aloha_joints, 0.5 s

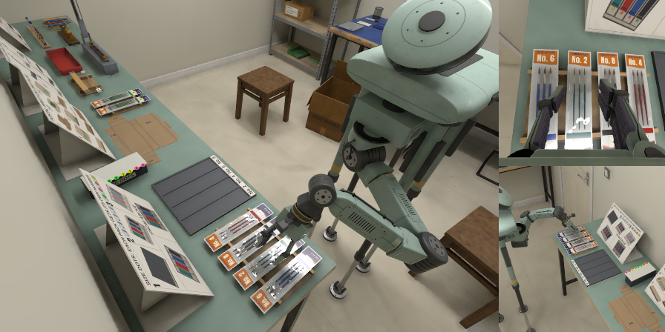R joints -73 78 66 132 -74 -93 125, 690 55 81, 52 -9 -85, 3 -99 12, 58. Torso joints 621. Base. Camera 1041 337 851, -47 -54 -70, -79 61 6
[-1.273, 1.358, 1.146, 2.296, -1.294, -1.627, 2.180, 0.48, 0.621, 0.000, 0.000, 0.000]

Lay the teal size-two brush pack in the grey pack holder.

[-1.307, 1.328, 1.216, 2.321, -1.243, -1.585, 2.192, 0.48, 0.615, 0.000, 0.000, 0.000]
